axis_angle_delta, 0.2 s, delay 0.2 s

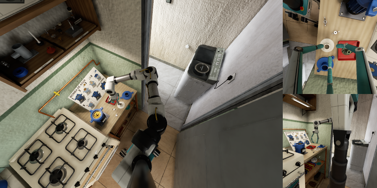R 501 -247 928, 0 1 -100, 98 -21 0, 52, tips 0 -32 200, 28 16 200, -28 16 200. Base. Camera 17 -60 1990, 28 -36 -89, -78 -62 0

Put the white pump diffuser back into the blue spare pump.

position: -0.7 -2.2 -6.5; rotation: -1.00 0.04 0.07 0.1; gripper: 5.2; index: 0.0 0.0 0.0; middle: 0.0 0.0 0.0
base: 0.0 0.0 0.0
